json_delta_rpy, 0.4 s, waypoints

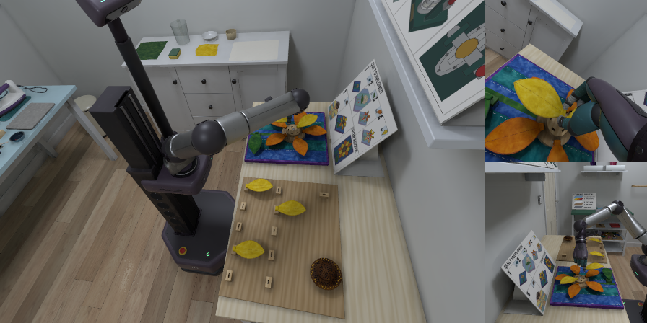R 500 225 122, -8 4 -100, 1 100 4, 4, tips 15 33 124, 16 58 125, 6 45 62, -10 43 56, -22 42 51. Base. Camera 514 -606 883, -18 60 -78, 98 16 -11

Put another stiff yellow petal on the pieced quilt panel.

{"arm": {"position": {"x": 0.2, "y": 4.6, "z": -34.9}, "rotation": {"roll": 0.2, "pitch": -0.1, "yaw": 1.5}, "grip": 0.00, "thumb": {"thumb_x": 1.2, "thumb_y": 14.3, "thumb_z": -5.0}, "index": {"index_x": 2.0, "index_y": -13.2, "index_z": -4.8}, "middle": {"middle_x": -0.1, "middle_y": 0.0, "middle_z": -0.1}, "ring": {"ring_x": -0.5, "ring_y": -0.5, "ring_z": 0.7}, "little": {"little_x": 0.4, "little_y": 0.0, "little_z": -0.1}}, "base": {"forward": -0.3, "left": -0.2, "turn_left": 0.0}}
